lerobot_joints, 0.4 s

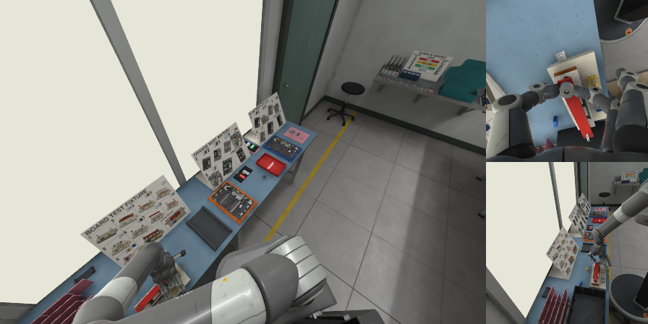R joints -101 71 -40 112 76 44 156, 258 410 91, 0 0 -100, -98 -19 0, 22, tips 0 -25 158, 30 95 176, 0 21 160, -30 99 175. Torso joints 995. Base. Camera 13 135 1060, 62 -19 -76, -29 -96 0
{"j1.pos": -100.7, "j2.pos": 71.1, "j3.pos": -40.5, "j4.pos": 112.1, "j5.pos": 76.3, "j6.pos": 44.3, "j7.pos": 155.6, "grip.pos": 14, "thumb_x.pos": 0.0, "thumb_y.pos": -24.6, "thumb_z.pos": 157.7, "index_x.pos": 30.3, "index_y.pos": 94.5, "index_z.pos": 176.2, "middle_x.pos": 0.0, "middle_y.pos": 20.6, "middle_z.pos": 160.5, "ring_x.pos": -30.3, "ring_y.pos": 98.9, "ring_z.pos": 175.1, "t1.pos": 994.7, "forward.pos": 0.0, "left.pos": 0.0, "turn_left.pos": 0.0}

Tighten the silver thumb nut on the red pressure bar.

{"j1.pos": -97.3, "j2.pos": 68.8, "j3.pos": -36.7, "j4.pos": 112.0, "j5.pos": 74.3, "j6.pos": 39.6, "j7.pos": 125.6, "grip.pos": 26, "thumb_x.pos": 0.0, "thumb_y.pos": -33.0, "thumb_z.pos": 157.5, "index_x.pos": 30.3, "index_y.pos": 109.0, "index_z.pos": 168.2, "middle_x.pos": 0.0, "middle_y.pos": 31.0, "middle_z.pos": 159.5, "ring_x.pos": -30.3, "ring_y.pos": 110.4, "ring_z.pos": 168.1, "t1.pos": 994.7, "forward.pos": 0.1, "left.pos": 0.0, "turn_left.pos": 0.0}
